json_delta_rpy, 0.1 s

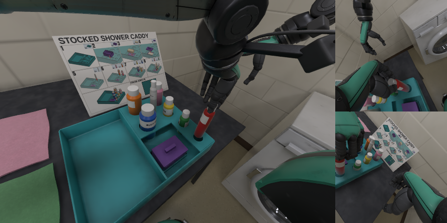R 425 -444 216, 0 0 -100, 84 54 0, 57, tips 15 11 124, 21 82 126, 4 83 125, -13 83 121, -28 85 109. L 337 -270 204, 0 0 -100, -41 91 0, 13, tips 16 -31 124, 21 -59 126, 4 -60 125, -12 -54 122, -28 -56 110. Base. Head -26 32. Camera 177 -39 397, 63 -37 -68, -42 -90 10

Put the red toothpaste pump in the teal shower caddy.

{"left": {"position": {"x": 0.0, "y": -0.6, "z": -0.5}, "rotation": {"roll": -0.3, "pitch": 0.3, "yaw": -0.1}, "grip": 0.00}}
